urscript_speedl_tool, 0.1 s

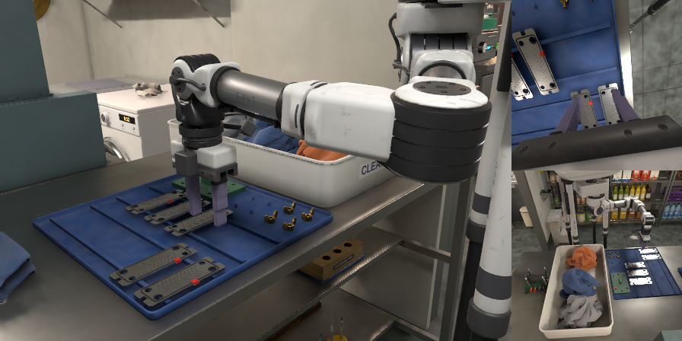R -90 307 673, 0 100 0, 72 0 -70, 54. Base. Camera 403, -1 33 94, 100 3 0

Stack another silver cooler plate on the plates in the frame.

speedl(in_tool([-0.225, 0.076, 0.075, 0.02, -0.02, 0.10]), a=5)
rq_move(130)
set_base([0.000, 0.000, 0.00])
